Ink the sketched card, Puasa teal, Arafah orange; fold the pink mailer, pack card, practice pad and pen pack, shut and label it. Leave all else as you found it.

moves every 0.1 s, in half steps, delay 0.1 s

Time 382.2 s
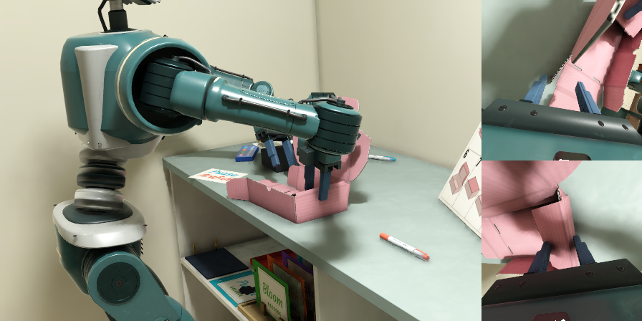C515 R530626625490598518549520415045e532569539 L517628689520584449431475432056e436557731

L506524486
R500504500500500500497 L504518490
R500504500500500500509 L503510494
hold
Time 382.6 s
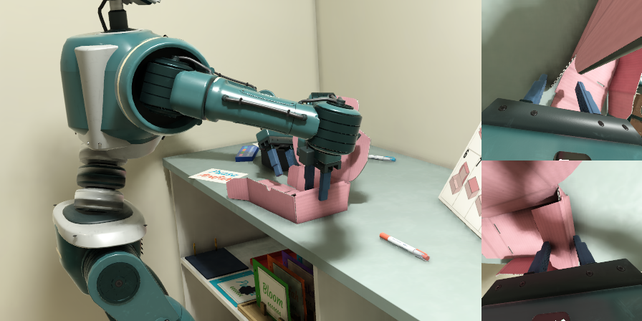C515 R530626625491598518549520415043e532569539 L518632686519584449431475432056e438560730

hold
hold
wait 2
L499500499500500500485
L497500497500500500472
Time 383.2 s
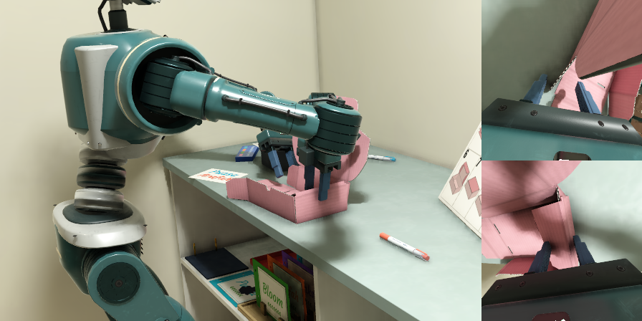C515 R530627625490598518549520415044e532569539 L518632686520584449431475432056e437560730

L496498496
L496498496501500499471
L494498494
L494498494500500500481
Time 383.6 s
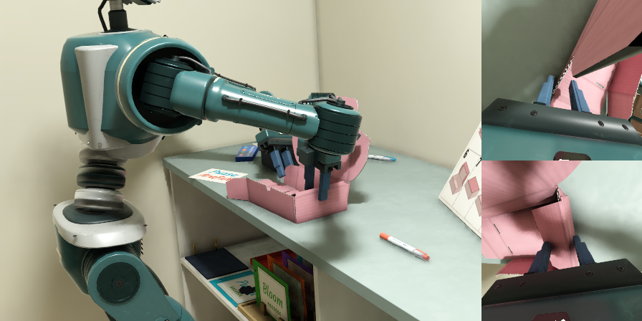C515 R530627625490598518549520415044e532569539 L517632685520584449431476432021e436559730

L496498493
L497498494500500500492
L496498496e501492501
hold
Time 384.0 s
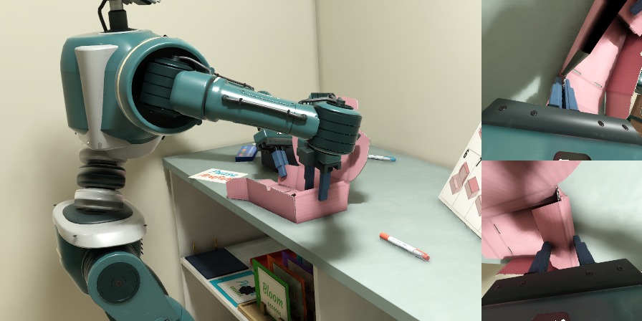C515 R530627625490598518549520415044e532569539 L516632684520584450431476432002e436558731

L499500496
hold
hold
L497500497499500499500
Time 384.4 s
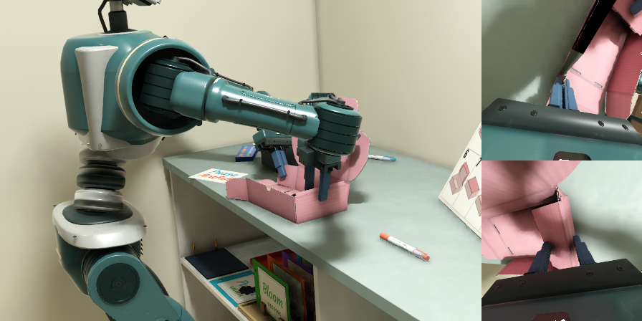C515 R530627625490598518549520415044e532569539 L516632684521584450431476432002e436558731

L497500497502500496500
L497498497504502493500
L500500497504502490500
L499502496506500489500
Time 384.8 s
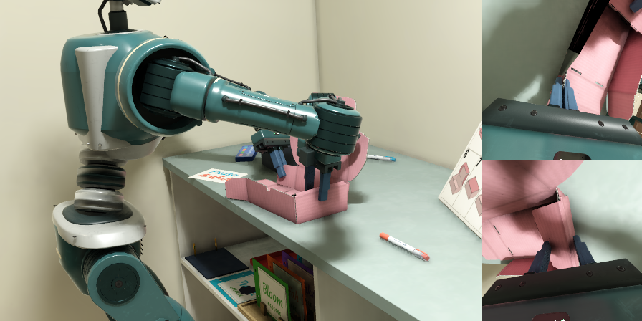C515 R530627624490598518549520415044e532569539 L515632684524584452430482431002e434557731

R500502500 L497500497506500489500
L497500497506502489500
L499502496506500489500
L497502497506500489500
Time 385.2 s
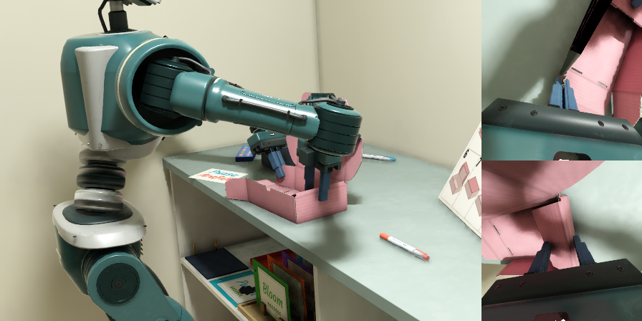C515 R530627624490598518549520415044e532569539 L515632683532584457429491430002e431557732

L497500497504502490500
L500500497502502493500
L500500497502500496500
hold
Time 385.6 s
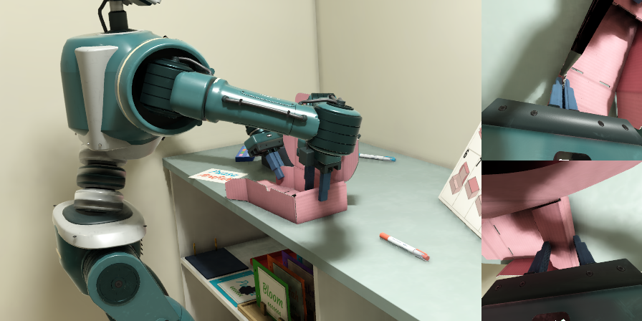C515 R530627624490598518549520415044e532569539 L514632683536584459428497431002e430556733

R500502500500500500500
hold
hold
R501508501
R501512501500500500497
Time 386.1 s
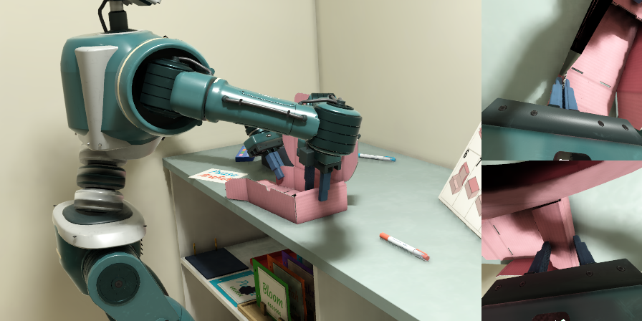C515 R531627624491598517549520415044e532569539 L514632683536584459428497430002e430556733

R501514499496500498500
R499512499494500497495
R499512499493500496500
R499512499493500496496
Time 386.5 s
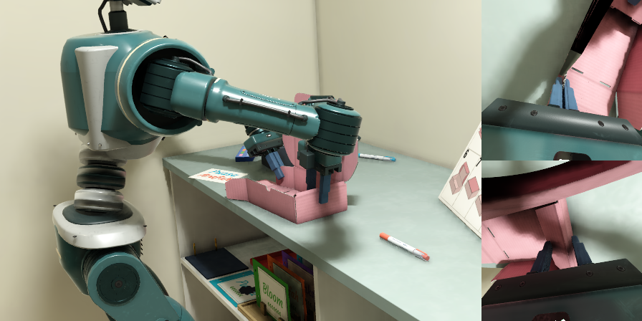C515 R531629624493599513549515414039e533570541 L514632683536584459428497430002e430556733

R500512497494500497500
R500512500496500498500
hold
R500504500499500499497
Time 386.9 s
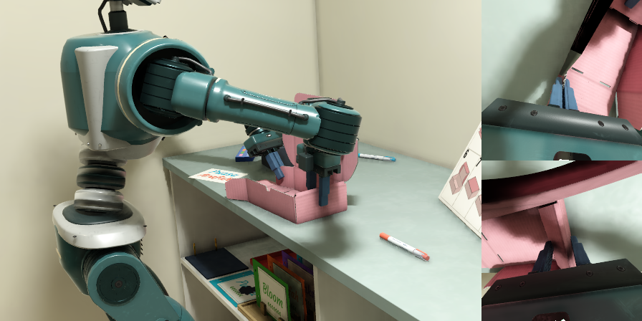C515 R531631623495599509550511414035e533570543 L514632683536584459428497430002e430556733

R500504500500500500496
hold
R499502501501500501497
R500506500500500500500
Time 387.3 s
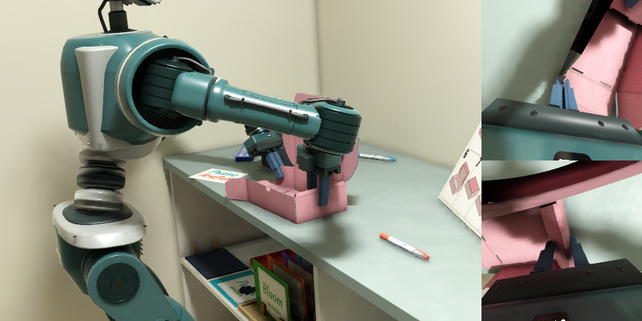C515 R531631623495600509550510414030e533570543 L514632683536584459428497430002e430556733

R500508497499500499496
R502510496
R500510497501500501495
R502508496
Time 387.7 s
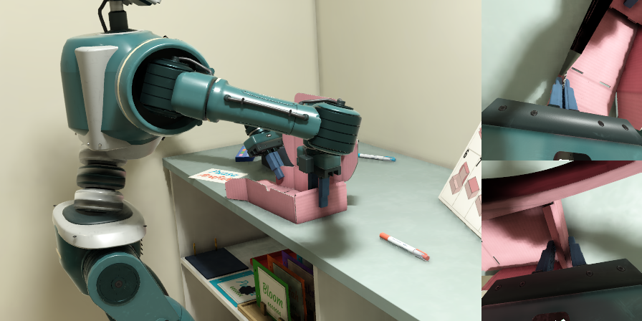C515 R532632622496600508550509414022e533570542 L514632683536584459428497430002e430556733

R500508497500500500495
R503508497
R503508497497500500494
R503508494493500496500
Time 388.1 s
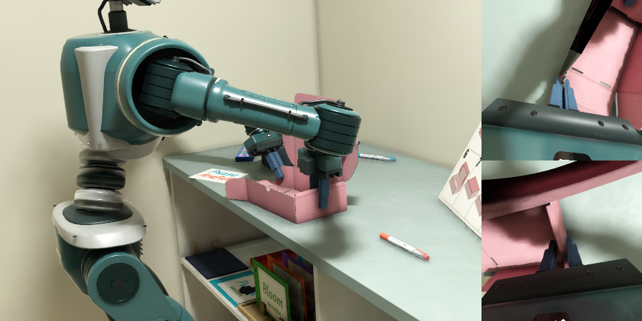C515 R532633621496600507550508414017e533570543 L514632683536584459428497430002e430556733

R503506494489500494493
R503506494490500496500
R503506494494500497500
hold
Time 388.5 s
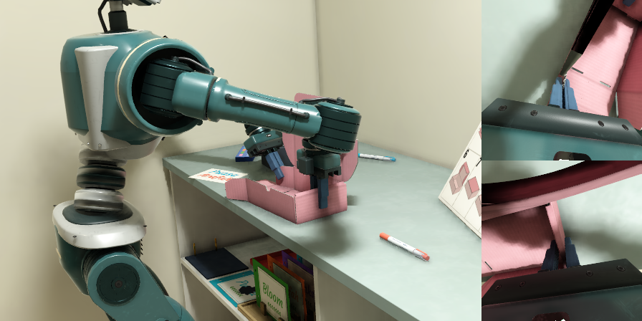C515 R532633621500600501550501414013e533570545 L514632683536584459428497431002e430556733

R502506496499502499500
R502506496499502499504
hold
R500504497499500499504
